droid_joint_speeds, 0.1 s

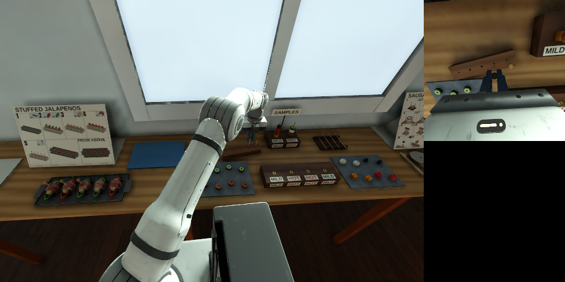R joints 125 59 59 0 62 -33, -347 -579 923, 0 0 -100, -100 3 0, 11. Torso joints 539. Base. Head -96 45. Camera -85 69 1573, -7 -70 -71, -99 10 0

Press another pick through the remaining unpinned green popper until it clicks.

[0.00, -0.06, 0.07, 0.00, -0.01, 0.00, 1.00, 0.000, 0.000, 0.000, 0.00, 0.00, 0.00]
